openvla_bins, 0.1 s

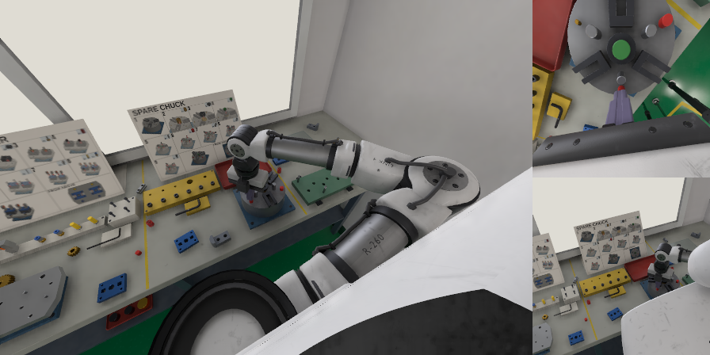R -53 62 595, 0 66 75, 93 27 -24, 0. Base. Head -26 49. Camera 1451, 0 -66 -75

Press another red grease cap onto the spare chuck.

128 129 129 128 128 128 0 128 128 128 128 128
